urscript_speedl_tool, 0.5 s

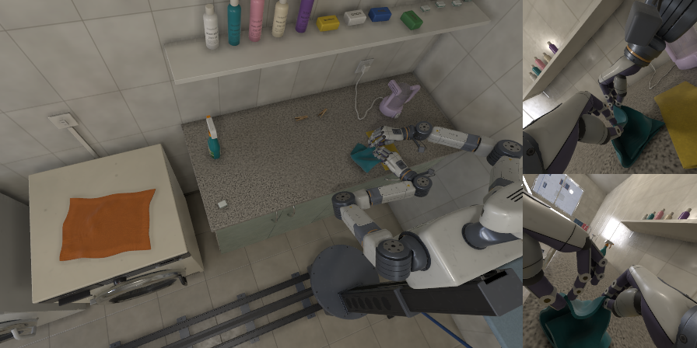R 642 1086 688, -56 82 -10, -83 -56 6, 0, tips 15 39 125, 22 52 126, 4 52 126, -12 47 122, -28 49 109. L 674 1085 613, -28 83 49, 42 56 -72, 22, tips 25 -35 126, 21 -51 123, 4 -93 126, -12 -94 122, -28 -95 107. Base. Camera 1196, 9 90 42, 100 -10 0

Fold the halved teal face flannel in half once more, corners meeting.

speedl(in_tool([0.025, -0.001, 0.001, 0.00, 0.00, 0.00]), a=5) # right
rq_move(255) # right
set_thumb([0.000, 0.000, 0.000]) # right
set_index([0.000, 0.000, 0.000]) # right
set_middle([0.000, 0.000, 0.000]) # right
set_ring([0.000, 0.000, 0.000]) # right
set_little([0.000, 0.000, 0.000]) # right
speedl(in_tool([-0.012, 0.014, -0.007, 0.00, 0.00, 0.00]), a=5) # left
rq_move(236) # left
set_thumb([0.000, 0.000, 0.000]) # left
set_index([0.000, 0.000, 0.000]) # left
set_middle([0.000, 0.000, 0.000]) # left
set_ring([0.000, 0.000, 0.000]) # left
set_little([0.000, 0.000, 0.000]) # left
set_base([0.000, 0.000, 0.000])
